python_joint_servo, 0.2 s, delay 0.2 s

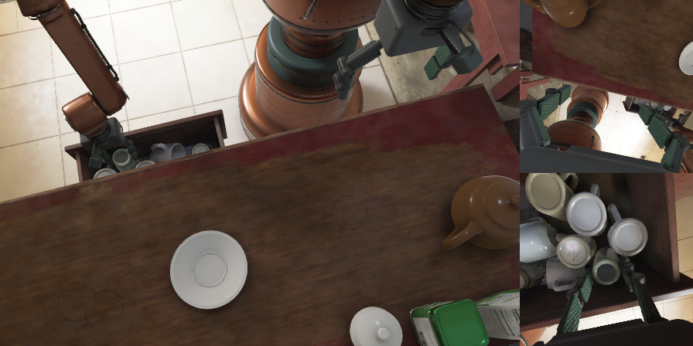R joints 19 94 -77 101 76 -25 22, 278 -658 115, 0 0 -100, 0 -100 0, 57. L joints 99 22 -47 99 99 -115 99, 501 -98 645, 0 0 -100, 0 -100 0, 138. Torso joints 320. Camera 791 -378 1218, -32 8 -95, 24 97 0
right.servo_j([0.331, 1.641, -1.347, 1.765, 1.331, -0.442, 0.380])
right.gripper.move(0.057)
left.servo_j([1.736, 0.388, -0.823, 1.721, 1.723, -2.007, 1.736])
left.gripper.move(0.138)
torso.move(0.320)

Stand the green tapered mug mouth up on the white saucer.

right.servo_j([0.335, 1.687, -1.339, 1.808, 1.349, -0.451, 0.375])
right.gripper.move(0.047)
left.servo_j([1.735, 0.388, -0.823, 1.722, 1.723, -2.007, 1.737])
